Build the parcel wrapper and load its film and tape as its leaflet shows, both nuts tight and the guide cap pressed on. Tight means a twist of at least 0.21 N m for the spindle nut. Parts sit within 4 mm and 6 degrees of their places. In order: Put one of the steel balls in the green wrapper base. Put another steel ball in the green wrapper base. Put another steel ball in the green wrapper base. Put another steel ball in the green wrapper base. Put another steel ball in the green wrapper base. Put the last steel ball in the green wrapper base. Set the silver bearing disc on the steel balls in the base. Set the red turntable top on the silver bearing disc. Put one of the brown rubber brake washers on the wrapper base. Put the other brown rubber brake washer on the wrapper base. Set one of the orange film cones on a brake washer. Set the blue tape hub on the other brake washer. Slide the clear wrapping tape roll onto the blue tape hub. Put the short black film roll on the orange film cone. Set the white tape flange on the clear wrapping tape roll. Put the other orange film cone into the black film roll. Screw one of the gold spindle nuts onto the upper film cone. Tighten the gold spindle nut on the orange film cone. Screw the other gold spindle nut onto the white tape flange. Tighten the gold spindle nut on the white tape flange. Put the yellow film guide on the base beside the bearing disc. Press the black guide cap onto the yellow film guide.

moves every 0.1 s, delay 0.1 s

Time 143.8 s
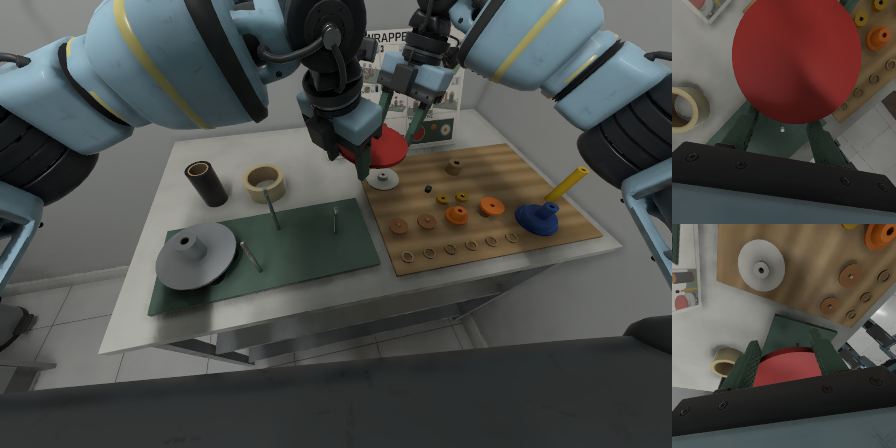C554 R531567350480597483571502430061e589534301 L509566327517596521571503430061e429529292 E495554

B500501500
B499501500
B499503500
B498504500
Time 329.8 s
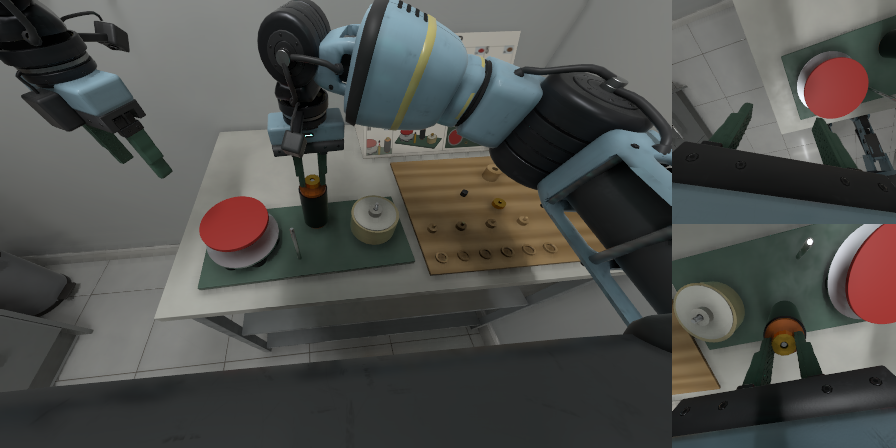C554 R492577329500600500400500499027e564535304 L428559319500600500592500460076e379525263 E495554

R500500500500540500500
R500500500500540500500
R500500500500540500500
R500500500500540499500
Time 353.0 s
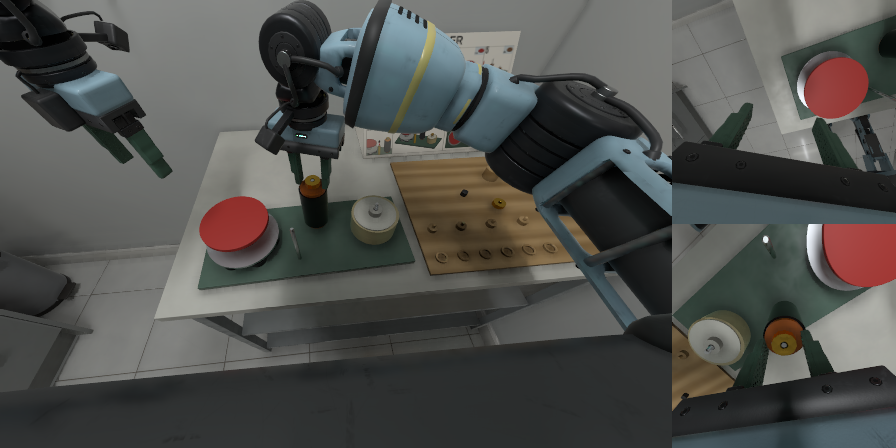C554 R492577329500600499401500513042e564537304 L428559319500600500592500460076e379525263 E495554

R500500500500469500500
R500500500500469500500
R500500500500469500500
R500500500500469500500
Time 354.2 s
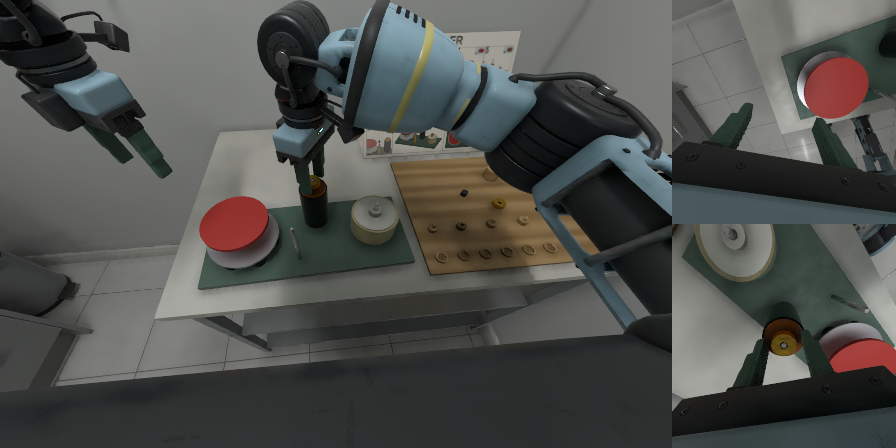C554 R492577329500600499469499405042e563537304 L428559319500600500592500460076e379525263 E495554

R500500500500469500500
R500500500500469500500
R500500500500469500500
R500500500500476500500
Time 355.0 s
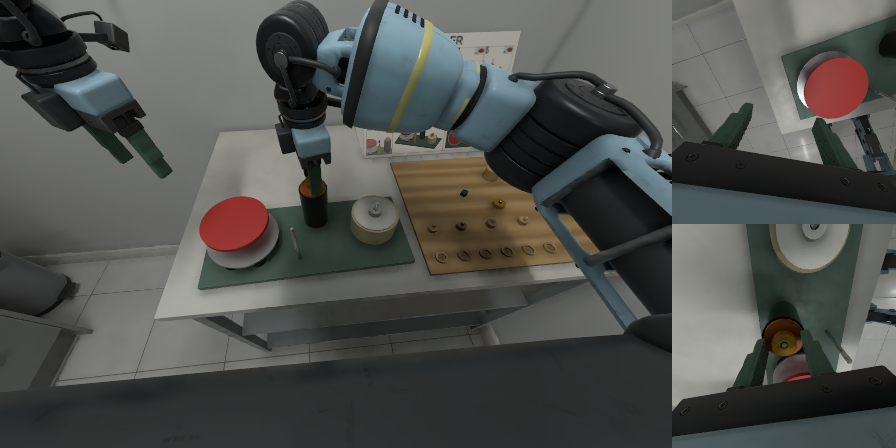C554 R492577329501600499531499405042e563537304 L428559319500600500592500460076e379525263 E495554

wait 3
R500500499500500500495
hold
R500500500500500500495
hold
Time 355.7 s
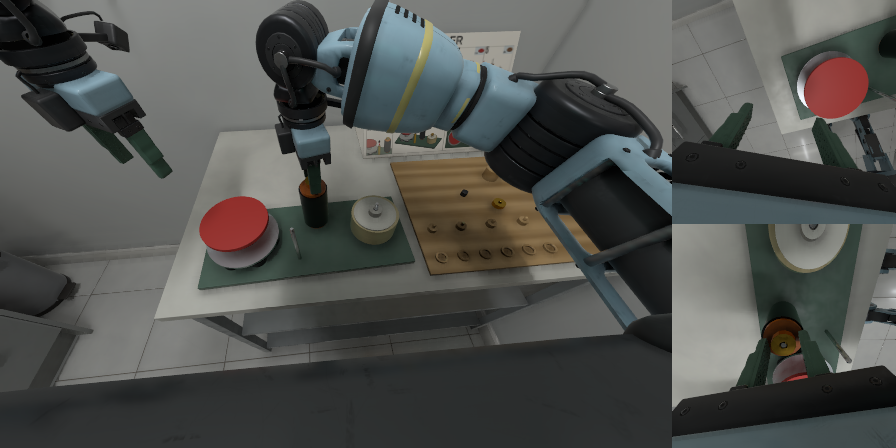C554 R492577329501600499531499405032e563537304 L428559319500600500592500460076e379525263 E495554

R500500500500500500495
hold
R500500500500500500495
hold
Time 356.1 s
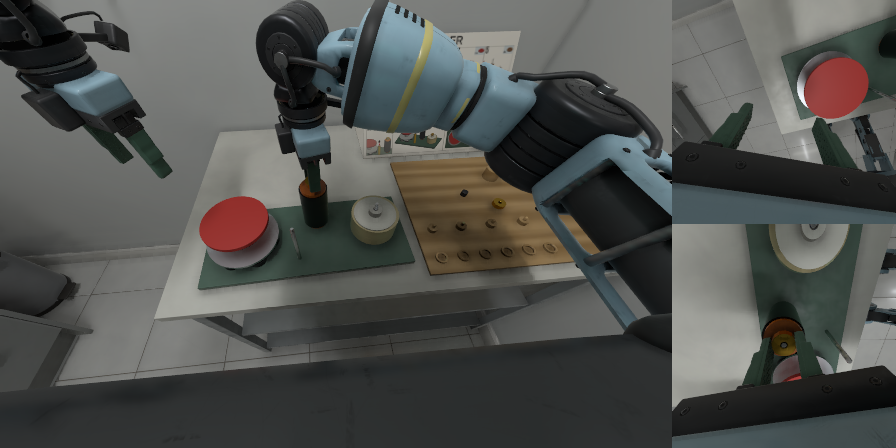C554 R492577329501600499531499405027e563537304 L428559319500600500592500460076e379525263 E495554

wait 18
R500500500500509500500
R500500500500525500500
R500500500500536500500
R500500500500539500500
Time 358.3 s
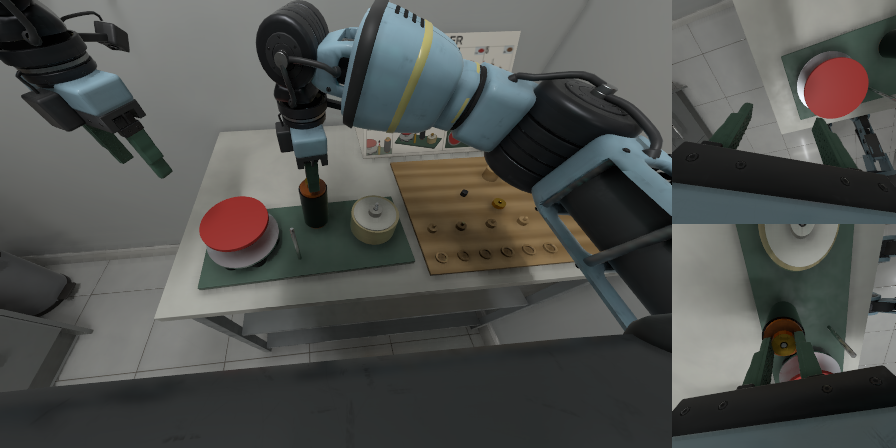C554 R492577329501600499507499400027e563537304 L428559319500600500592500460076e379525263 E495554

R500500500500540500500
R500500500500540500500
R500500500500540500500
R500500500500540500500
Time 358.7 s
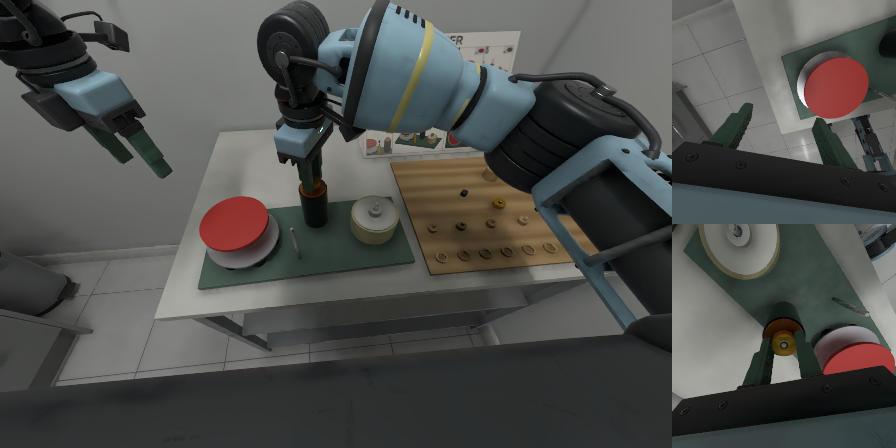C554 R492577329500600499450499413027e564537304 L428559319500600500592500460076e379525263 E495554

R500500500500540500500
R500500500500540500500
R500500500500539500500
R500500500500539500500
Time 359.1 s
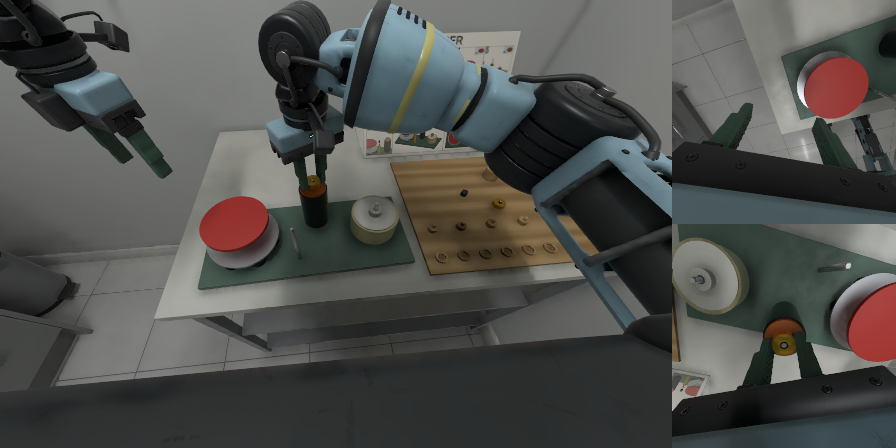C554 R492577329500600499410499457027e564537304 L428559319500600500592500460076e379525263 E495554

R500500500500540500500
R500500500500540500500
R500500500500540500500
R500500500500540500500
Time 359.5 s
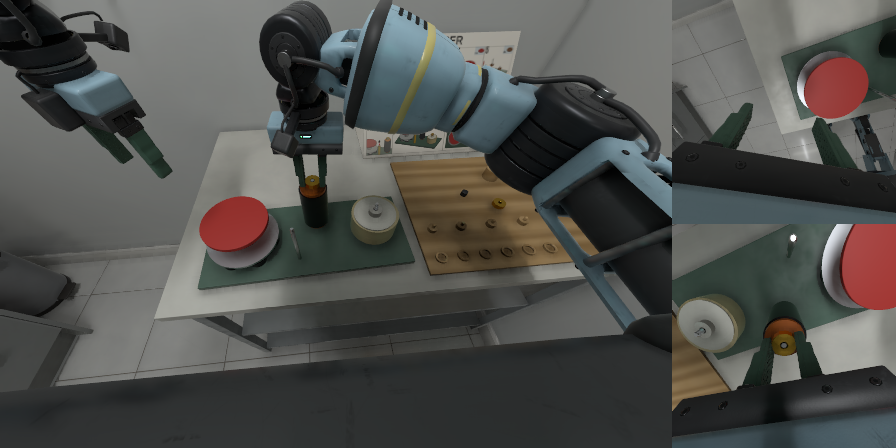C554 R492578329499600500401499515027e564538304 L428559319500600500592500460076e379525263 E495554

R500500500500540500500
R500500500500540500500
R500500500500540500500
R500500500500540500500
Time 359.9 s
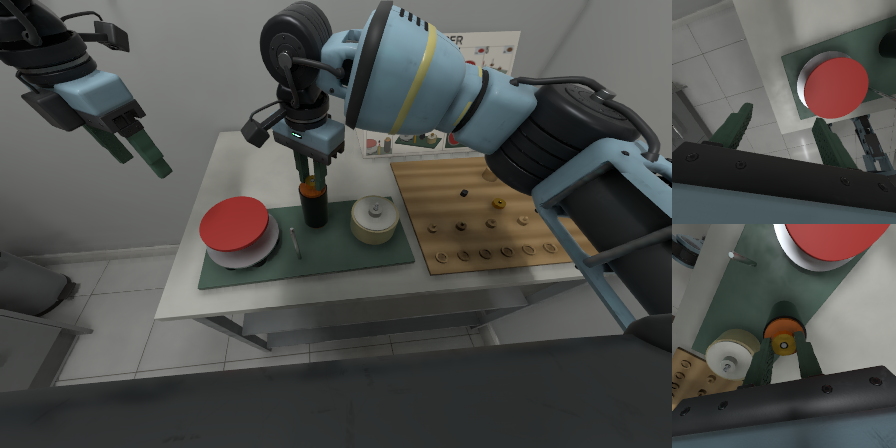C554 R492578329499600500427499568027e564538304 L428559319500600500592500460076e379525263 E495554

R500500500500540500500
R500500500500531500500
R500500500500515500500
hold
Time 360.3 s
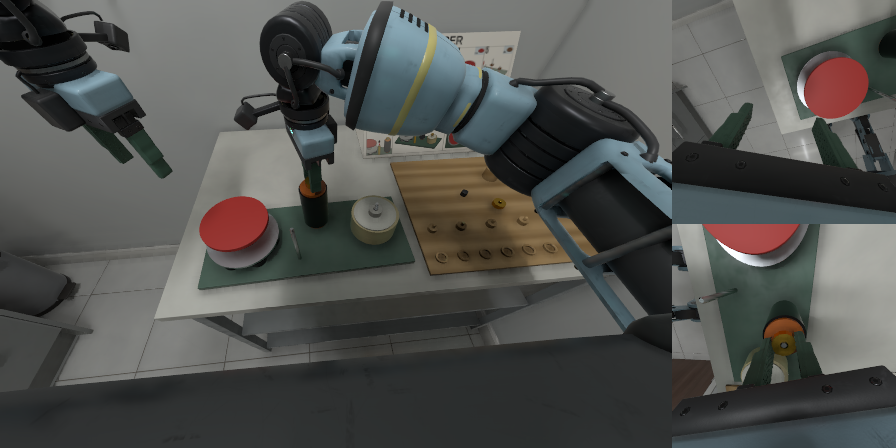C554 R492578329499600500468499595027e564538304 L428559319500600500592500460076e379525263 E495554

hold
R500500500500500500515
hold
hold
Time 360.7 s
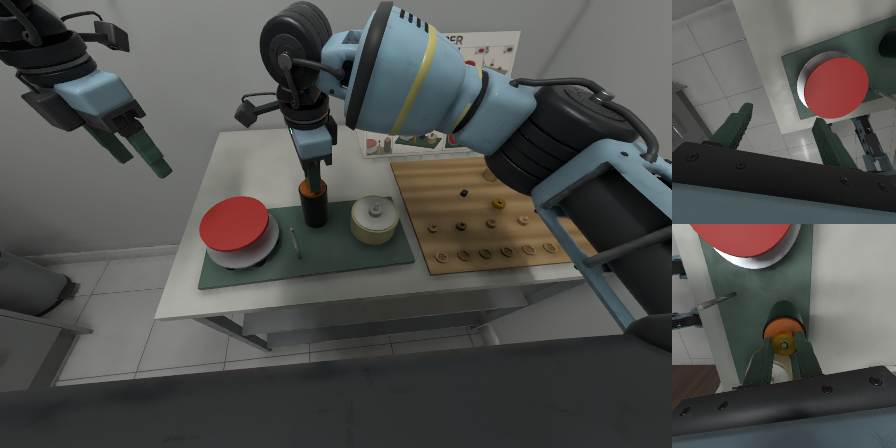C554 R492578329499600501469499595037e564538304 L428559319500600500592500460076e379525263 E495554

hold
hold
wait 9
R500500500500493500500
R500500500500481500500
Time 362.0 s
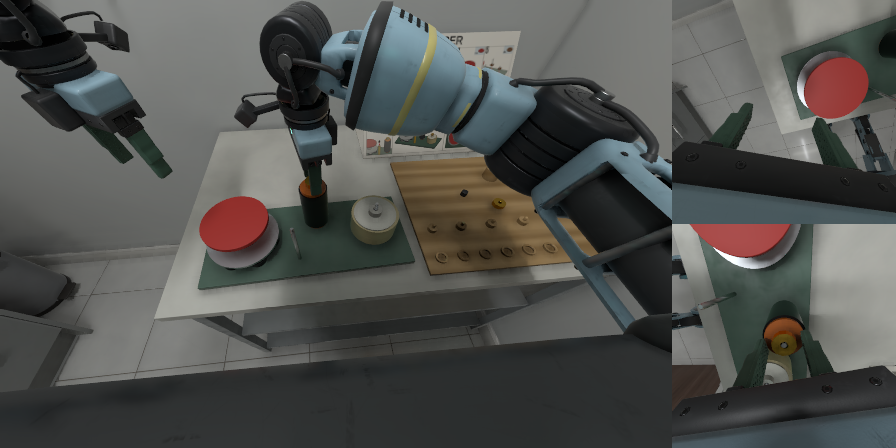C554 R492578329499600500465499594042e564538304 L428559319500600500592500460076e379525263 E495554

R500500500500472500500
R500500500500469500500
R500500500500469500500
R500500500500469500500
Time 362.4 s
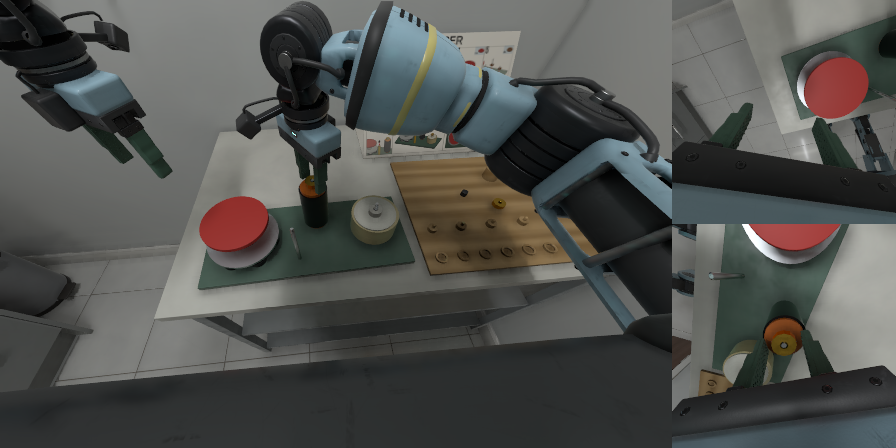C554 R492578329499600500429499570042e564538304 L428559319500600500592500460076e379525263 E495554

R500500500500469500500
R500500500500469500500
R500500499500469500500
R500500499500469500500
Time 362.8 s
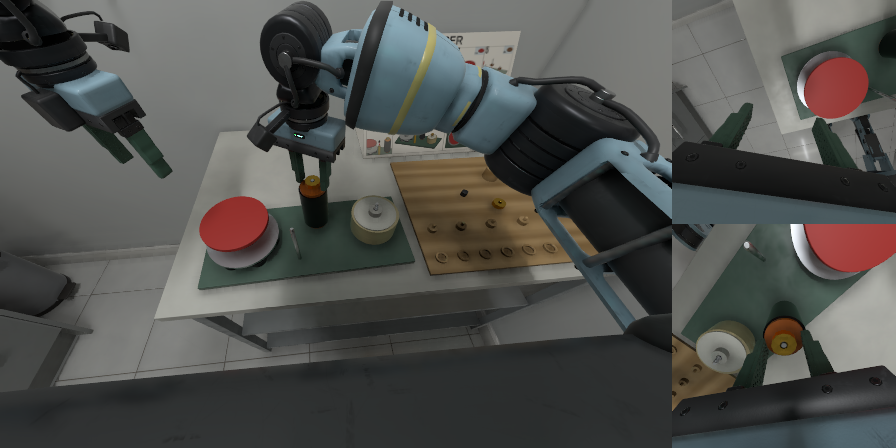C554 R492578328499600500405499530042e564538304 L428559319500600500592500460076e379525263 E495554

R500500500500470500500
R499500501500470500500
R499500500500469500500
R500500500500469500500
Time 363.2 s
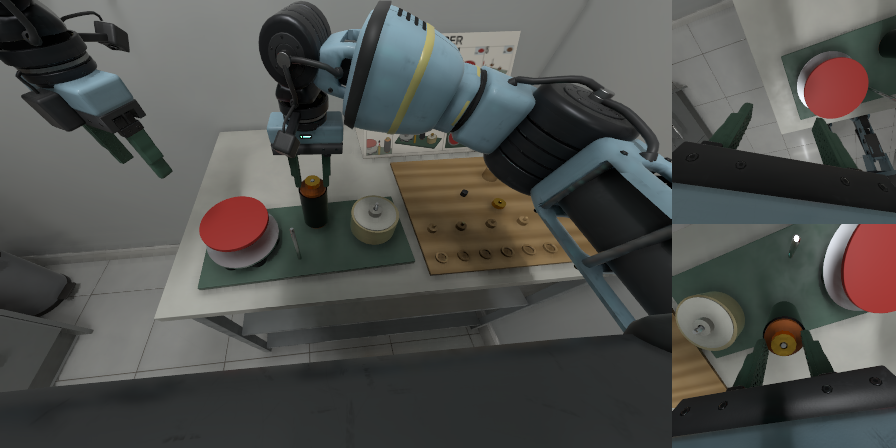C554 R492578329500600499401499485042e564538304 L428559319500600500592500460076e379525263 E495554

R501500500500469500500
R501500500500469500500
R500500500500469500500
R500500500500469500500
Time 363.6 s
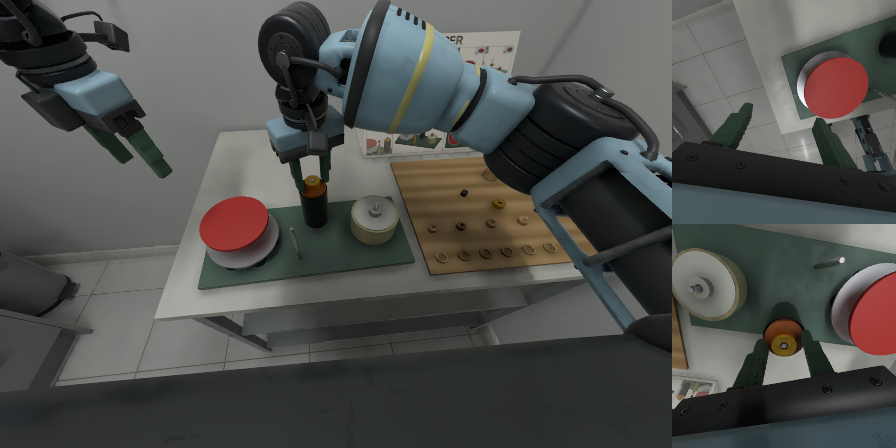C554 R492578329500600499419499442042e564537304 L428559319500600500592500460076e379525263 E495554

R500500500500469500500
R500500500499470500500
R500500500499470500500
R500500501500469501500
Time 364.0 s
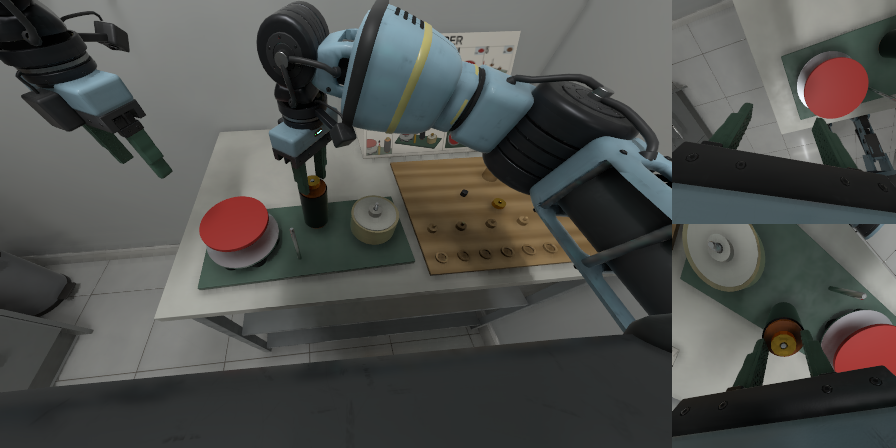C554 R492578329501600498453499412042e563537304 L428559319500600500592500460076e379525263 E495554

R500500501500469501500
R500500500500469500500
R500500500500469500500
R500500500500469500500
